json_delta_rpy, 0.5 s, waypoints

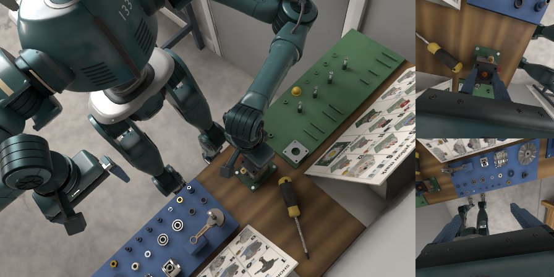R 348 -229 298, 0 0 -100, 0 -100 0, 110. L 441 69 88, 0 0 -100, -100 -1 0, 34. Base. Camera 692 -94 888, -42 14 -89, 66 72 -20

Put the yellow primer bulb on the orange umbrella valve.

{"right": {"position": {"x": 0.1, "y": 0.8, "z": -0.6}, "rotation": {"roll": -0.1, "pitch": -0.2, "yaw": 0.0}}, "left": {"position": {"x": -4.0, "y": 10.4, "z": 20.0}, "rotation": {"roll": -0.2, "pitch": -0.1, "yaw": 0.0}}, "base": {"forward": 0.3, "left": -0.4, "turn_left": 0.0}}
